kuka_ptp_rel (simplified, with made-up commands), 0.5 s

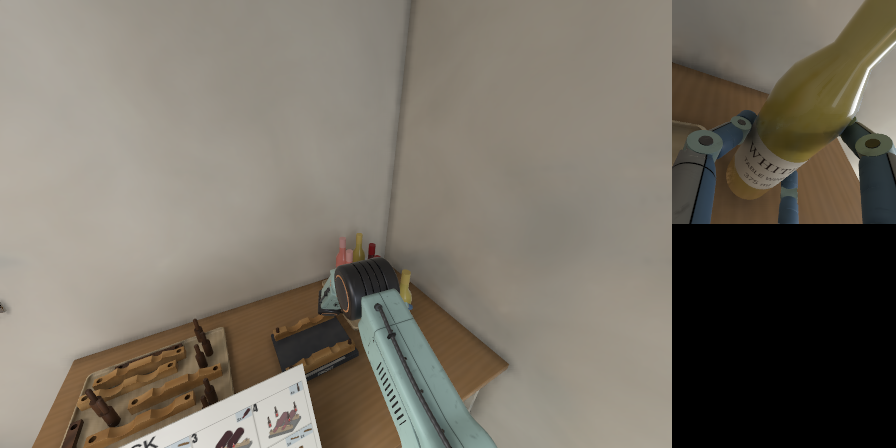R joints 7 61 78 -73 84 -126, 506 -309 113, -30 -92 -25, -95 31 -1, 73, tips 0 -38 153, 36 30 152, -39 30 153. Torso joints 320. Base. Camera 51 168 743, 80 -41 -44, -45 -89 0

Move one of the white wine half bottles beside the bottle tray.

PTP_REL {A1 0.08, A2 2.45, A3 -1.53, A4 0.07, A5 -0.39, A6 0.34}
GRIP(58.9)
